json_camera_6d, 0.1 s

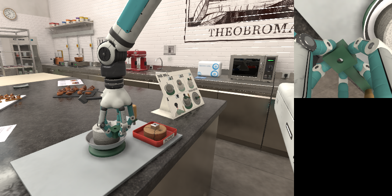R -102 109 578, 1 96 27, 62 -22 76, 34, tips 0 -32 146, 25 -8 146, 13 17 146, -12 18 145, -24 -7 146. Camera 411, -1 -96 -27
{"arm": {"position": [-0.102, 0.109, 0.578], "rotation": [-0.787, -0.161, 0.596, 0.617, -0.221, 0.755], "gripper": 0.034, "thumb": [0.000, -0.032, 0.146], "index": [0.025, -0.008, 0.146], "middle": [0.013, 0.017, 0.146], "ring": [-0.012, 0.018, 0.145], "little": [-0.024, -0.007, 0.146]}}

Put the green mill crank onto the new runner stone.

{"arm": {"position": [-0.111, 0.093, 0.589], "rotation": [-0.781, -0.163, 0.602, 0.624, -0.221, 0.750], "gripper": 0.019, "thumb": [0.000, -0.005, 0.132], "index": [-0.012, 0.000, 0.122], "middle": [-0.005, -0.011, 0.124], "ring": [0.006, -0.009, 0.122], "little": [0.013, 0.001, 0.120]}}
